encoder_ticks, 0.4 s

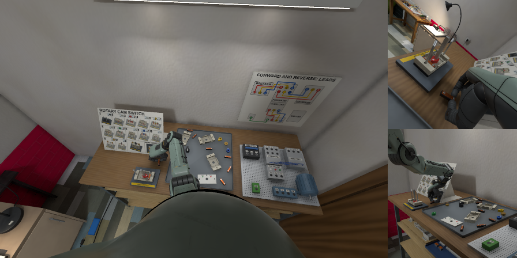R joints -25 26 50 38 -71 -89, 522 337 -3, 0 0 -100, -21 98 0, 0, tips 23 42 128, 25 68 130, 8 54 78, -13 51 70. Torso joints 844. Base. Camera 103 16 953, 60 13 -79, 21 -98 0
1769,2345,2615,2482,1237,1036,0,23,42,128,25,68,130,8,54,78,-13,51,70,844,0,0,2048

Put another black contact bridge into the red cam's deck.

1769,2331,2671,2474,1203,1064,0,22,44,127,26,65,129,8,54,78,-13,50,70,844,0,0,2048
